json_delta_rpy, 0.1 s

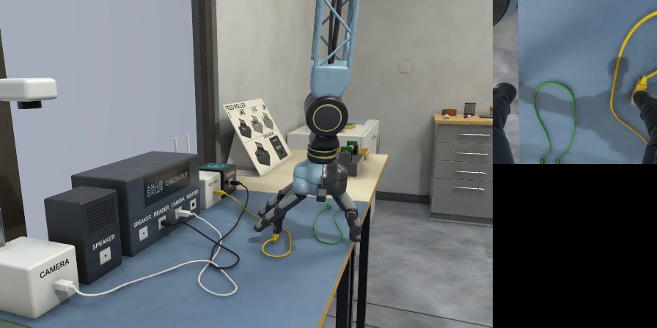R 548 -238 34, 3 -21 -98, 100 -7 5, 149, tips 0 -87 176, 30 125 157, 0 86 177, -30 125 157. Camera 603 678 382, 11 -97 -21, -99 -11 -1

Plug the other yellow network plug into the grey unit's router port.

{"arm": {"position": {"x": -1.4, "y": 0.1, "z": -0.6}, "grip": 0.88, "middle": {"middle_x": 0.0, "middle_y": -1.0, "middle_z": 0.4}}}
